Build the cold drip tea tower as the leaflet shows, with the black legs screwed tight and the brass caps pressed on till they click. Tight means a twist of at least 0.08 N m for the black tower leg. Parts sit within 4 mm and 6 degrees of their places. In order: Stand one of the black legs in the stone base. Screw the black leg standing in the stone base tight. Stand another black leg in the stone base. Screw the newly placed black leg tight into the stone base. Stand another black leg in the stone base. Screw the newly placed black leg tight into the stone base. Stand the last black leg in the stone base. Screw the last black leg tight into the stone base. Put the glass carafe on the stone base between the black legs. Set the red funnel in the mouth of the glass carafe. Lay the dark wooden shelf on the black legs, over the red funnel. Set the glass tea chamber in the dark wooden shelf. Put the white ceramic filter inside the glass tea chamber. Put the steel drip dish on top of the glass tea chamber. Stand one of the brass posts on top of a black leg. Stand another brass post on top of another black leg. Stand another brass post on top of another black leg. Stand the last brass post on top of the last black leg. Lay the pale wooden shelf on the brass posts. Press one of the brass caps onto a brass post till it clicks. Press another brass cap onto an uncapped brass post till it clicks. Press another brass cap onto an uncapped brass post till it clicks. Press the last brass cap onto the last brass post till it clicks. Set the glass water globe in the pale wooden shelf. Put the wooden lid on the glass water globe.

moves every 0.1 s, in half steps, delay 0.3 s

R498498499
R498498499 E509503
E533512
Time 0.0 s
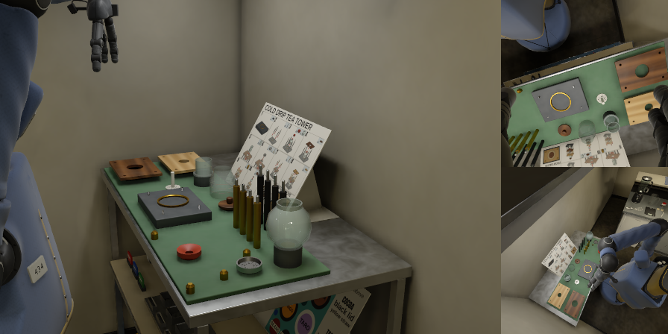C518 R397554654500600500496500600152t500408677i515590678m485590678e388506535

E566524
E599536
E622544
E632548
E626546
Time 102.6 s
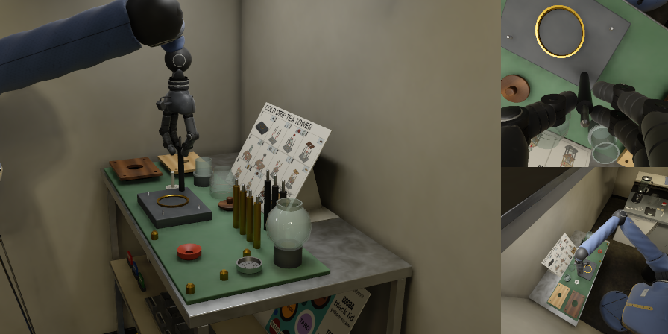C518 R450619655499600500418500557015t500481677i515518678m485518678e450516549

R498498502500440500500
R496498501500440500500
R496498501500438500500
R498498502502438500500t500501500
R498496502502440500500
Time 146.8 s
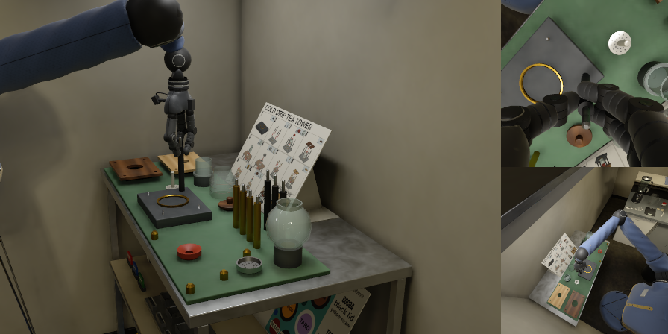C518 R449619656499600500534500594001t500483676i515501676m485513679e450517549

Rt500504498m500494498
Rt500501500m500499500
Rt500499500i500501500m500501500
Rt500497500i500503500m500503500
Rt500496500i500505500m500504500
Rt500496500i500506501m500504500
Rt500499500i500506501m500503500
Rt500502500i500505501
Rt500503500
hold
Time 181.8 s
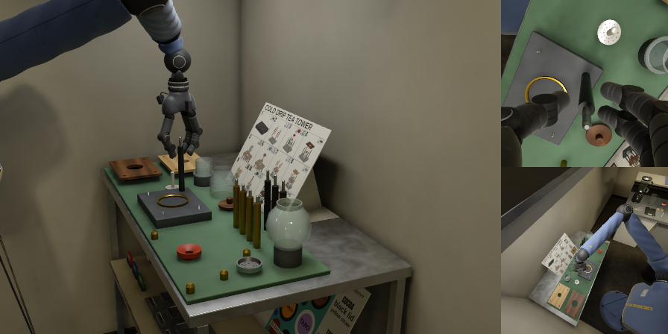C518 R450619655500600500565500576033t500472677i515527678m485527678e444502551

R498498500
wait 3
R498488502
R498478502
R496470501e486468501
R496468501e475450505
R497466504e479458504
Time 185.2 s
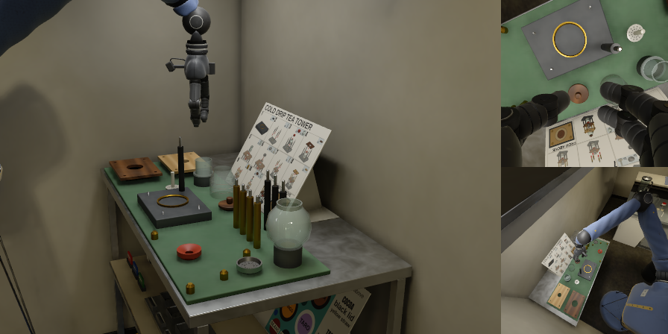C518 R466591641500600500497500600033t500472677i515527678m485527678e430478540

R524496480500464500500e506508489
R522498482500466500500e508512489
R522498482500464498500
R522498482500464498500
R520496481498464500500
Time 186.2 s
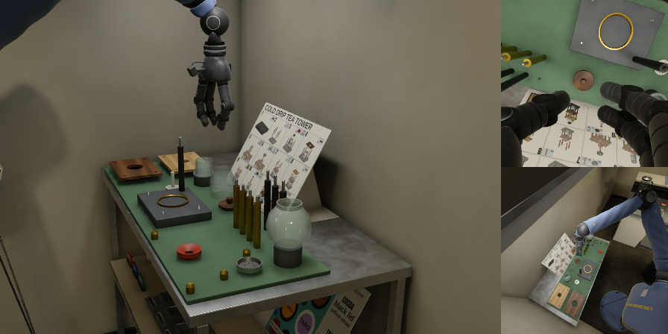C518 R479591630500600500435500576033t500472677i515527678m485527678e427476536

R521496484500464500500e505510495
R522496482500464498500e507512493
R522498482500466498500e512518490
R520498481498466498500t500501500e517522487
R520498479498466500500i500499500m500499500e512518492
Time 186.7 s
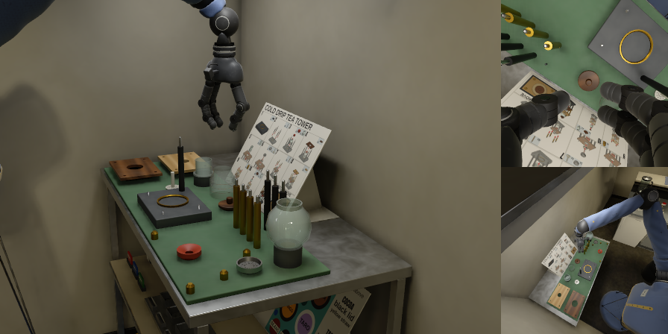C518 R485591625499600500413499549033t500472677i515527678m485527678e426475534

R520498481500468500500e502506498
R520498481500468500500
R522496482500468500500
R524496482500470498500e509512496
R522496482500472498500e516522489
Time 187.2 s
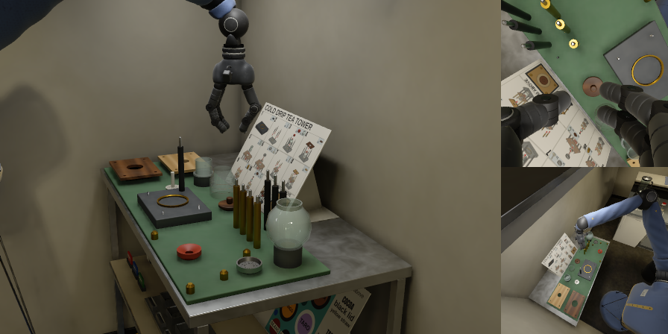C518 R492591619500600500402500519031t500473677i515526678m485526678e427477532

R522498482498472500500e513518494
R522498480498474500500e506508501
R520498481500476500500e502502502
R520496481500476498500
R520496481500478498500
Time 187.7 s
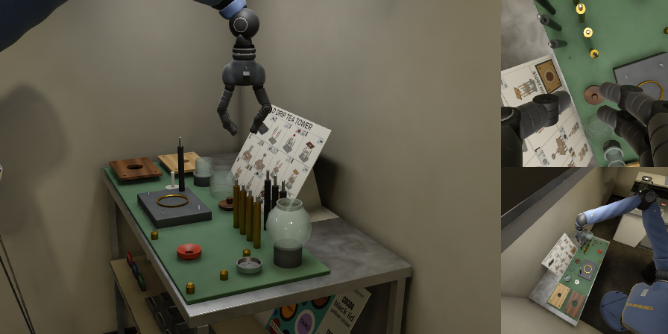C518 R499592613500600500400499492031t500473677i515526678m485526678e429479530

R522496482500480500500e511516498
R522498482498482500500e518528493
R522500482498484500500
R520502481500486498500
R519504483500488498500
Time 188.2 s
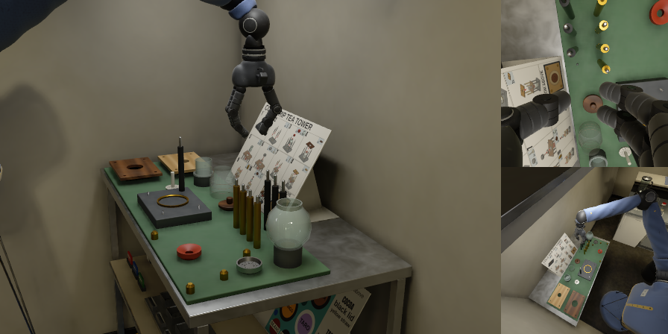C518 R505591608500600500404500472031t500473677i515526678m485526678e430481529

R517508483500490500500
R517512485498490500500
R517518487
R512522490500496498500
R508524491
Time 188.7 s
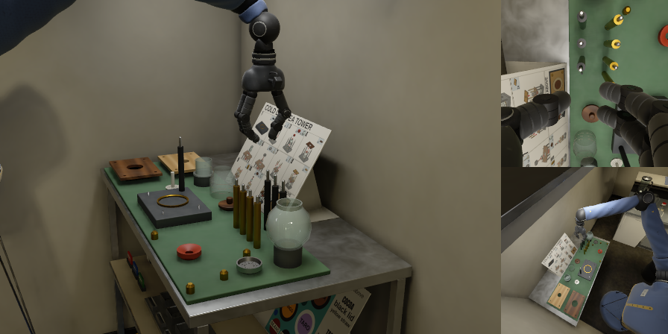C518 R511594602500600500408500461031t500473677i515526678m485526678e431483529

R503524492e520532491
R500526498e526544491
R500530500e524540492
R500530500500500500500
R498528502
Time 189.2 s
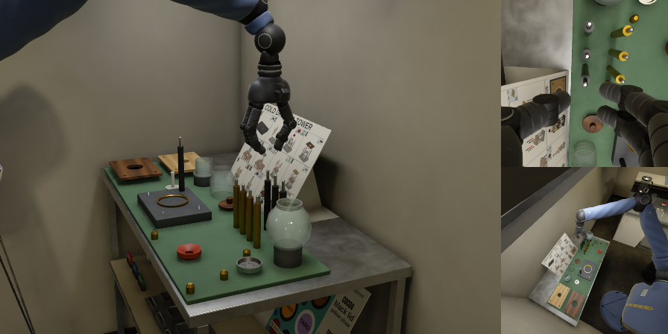C518 R514601600500600500409500460031t500473677i515526678m485526678e434489526

R496528501
R496526501
R498514502
R498502502
hold
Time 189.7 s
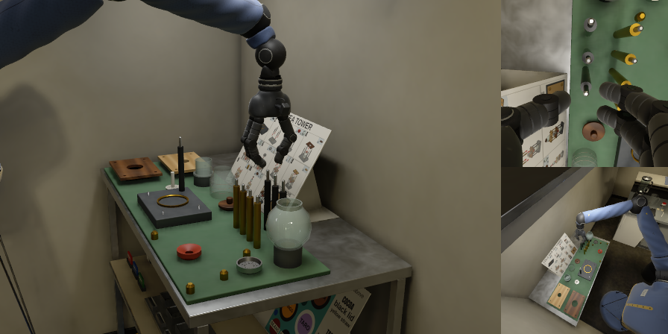C518 R514610600500600500409500460031t500473677i515526678m485526678e437494525

hold
hold
hold
R498510502
R498524502
R498530502
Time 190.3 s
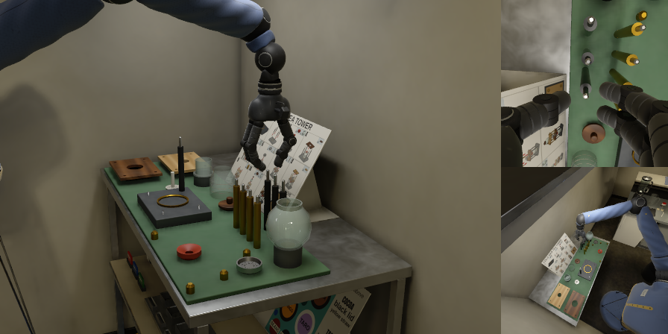C518 R514611600500600500409500460031t500473677i515526678m485526678e437495525

R496528501
R496528501e515534497
R496528501e520546491
R498526502e518540493
R498524502
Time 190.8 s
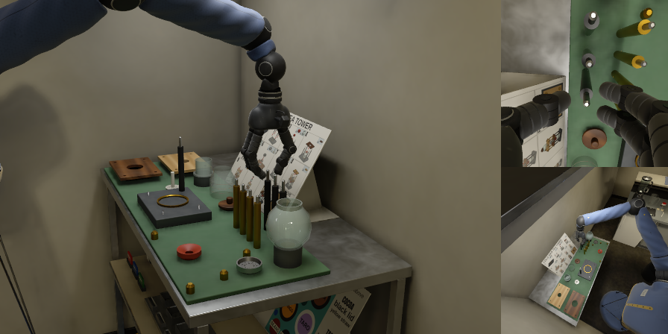C518 R514618600500600500409500460031t500473677i515526678m485526678e440500524

R498516502
R498508502
hold
R498498502
hold
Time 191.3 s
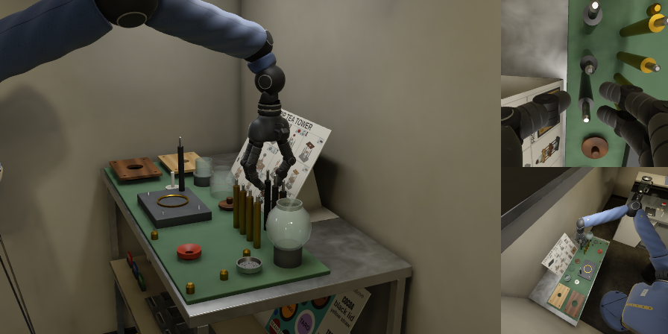C518 R514624600500600500409500460031t500473677i515526678m485526678e442505523

hold
Rt500505500i500495500m500495500
hold
Rt500505500i500495500m500495500
Rt500505500i500495500m500495500
Rt500505500i500495500m500495500
Rt500505500i500495500m500495500
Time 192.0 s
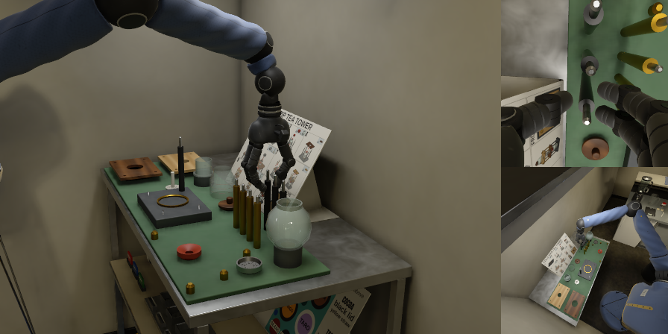C518 R514625600500600500409500460023t500477677i515522678m485522678e442505523

Rt500505500i500495500m500495500
Rt500505500i500495500m500495500
Rt500505500i500495500m500495500
Rt500501500i500499500m500499500
Rt500505497i500496498m500496498
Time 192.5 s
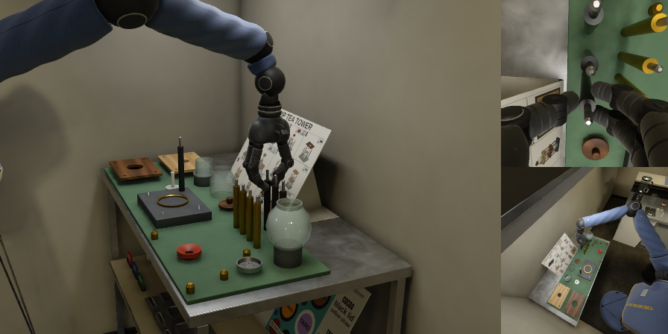C518 R514625600500600500409500460009t500484677i515515678m485516678e442505523

Rt500510495i500493496m500492496
Rt500514493i500490495m500489495
Rt500513494i500491496
hold
Rt500512495
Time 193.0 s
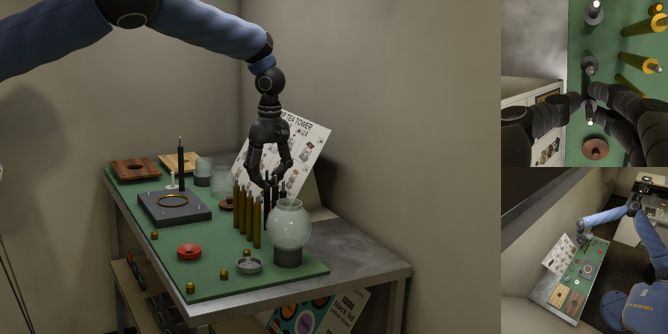C518 R514625600500600500409500460004t500486676i515512677m485513678e442505523

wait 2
R498490502
R498482502
R498470502
R498460502
R498446500
R498434500
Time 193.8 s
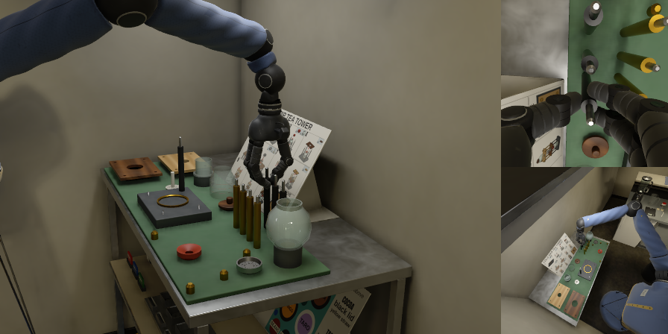C518 R514622600500600500409500460003t500487676i515512677m485513677e441504522

R498420502
R496412501500498500500
R495406503498488500500e480452521
R495406503498478502500e476448528
R490414508498472502500e477454526
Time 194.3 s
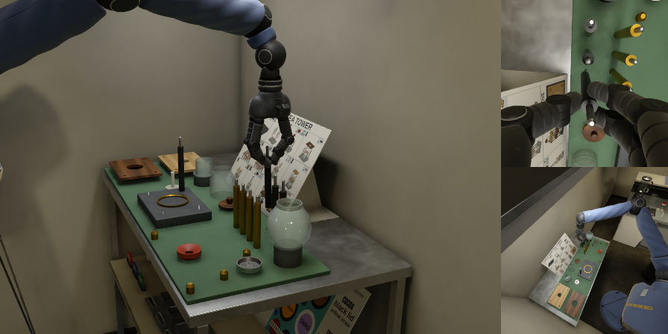C518 R514604600501600501409501459003t500487676i515512677m485513677e437495522

R480430510498466500500e480462521
R467450516498464500500e482468511
R455468522498464502500e484476507
R449484525500464502500e487482504
R448492527500462500500
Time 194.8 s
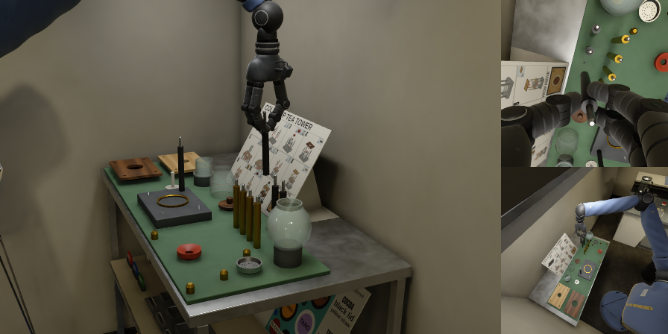C518 R510584602501600499423500436003t500487676i515512677m485513677e430482526

R448496527498462500500
R448498529498464500500
R446498529500464502500
R446496527500464502500
R447496525500464502500
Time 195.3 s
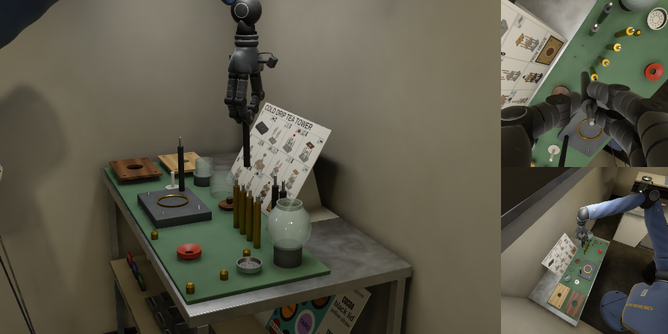C518 R497583608501600498450499413003t500487676i515512677m485513677e426477526

R446498527500464500500
R446498529500462500500
R446498527500462502500
R446498527500464502500e490484508
R446496527500464500500
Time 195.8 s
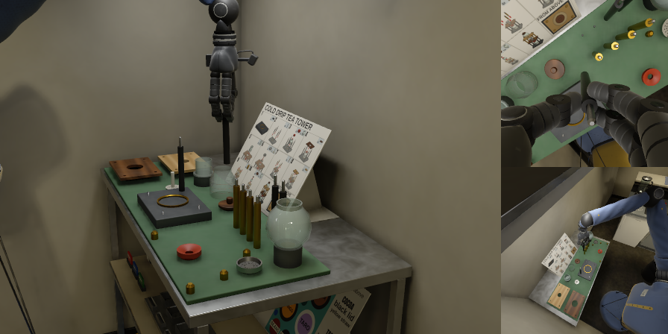C518 R483583615502600498483498402003t500487676i515512677m485513677e423473526

R447494525498464500500
R447496525500464502500
R448498527500464502500
R448498527500464502500
R446496529500462500500
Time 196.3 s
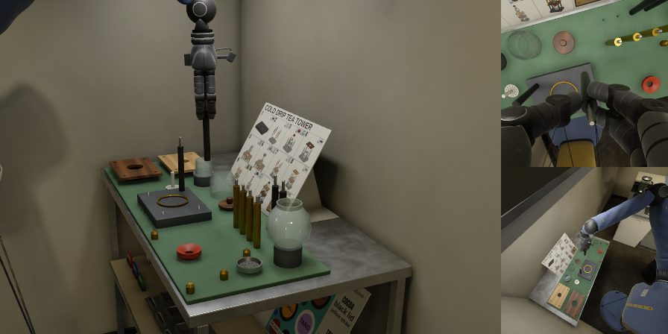C518 R469583622502600498517497402003t500487676i515512677m485513677e419468528

R446496527500462500500
R447496525498464500500
R446498527498464502500e489486516
R448496527500464502500e489486514
R449496525500464502500
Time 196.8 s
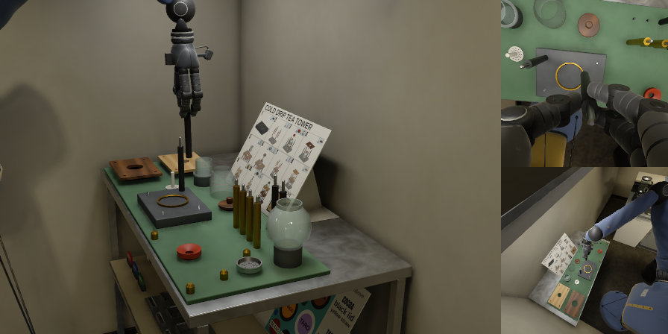C518 R456583629503600497550496414003t500487676i515512677m485513677e416464531

R449496525500464500500
R446496527500462500500
R446496529500462502500
R448500527500464502500
R448506527500464502500
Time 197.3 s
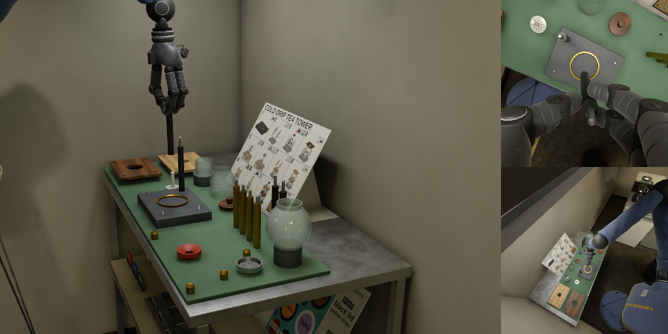C518 R442583636504600498577496436003t500487676i515512677m485513677e413460535

R449512525500464500500e494492521
R455522522500464500500
R460532519500464500500
R469548515500464502500
R478558510500464502500
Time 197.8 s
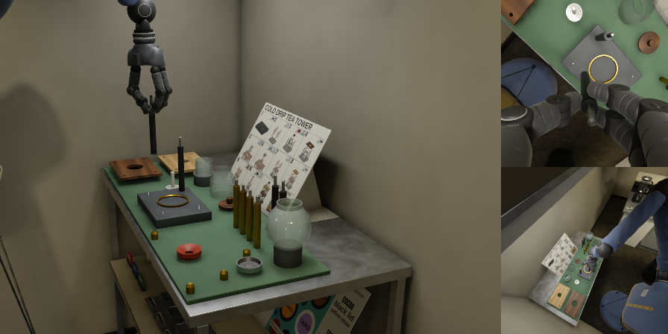C518 R429586643504600498594495466003t500487676i515512677m485513677e411457542

R489564506500470500500
R495564503500478500500e529528522
R496558499500488500500e527528519
R496548499500494500500e526526513
R498540500e523526510
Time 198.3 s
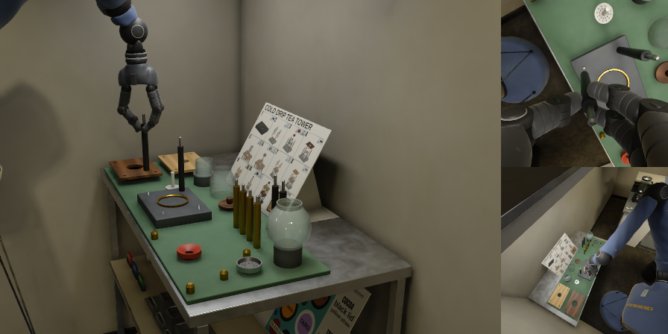C518 R425602645504600498600496495003t500487676i515512677m485513677e417463548

R500532502
R498522502
R496512501
hold
R498498502
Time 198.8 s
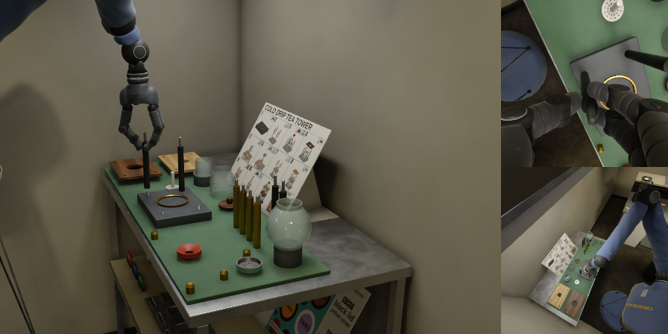C518 R425613645504600498600496497003t500487676i515512677m485513677e422468552

hold
hold
R499498504
R501500504
R501502504
R499502504
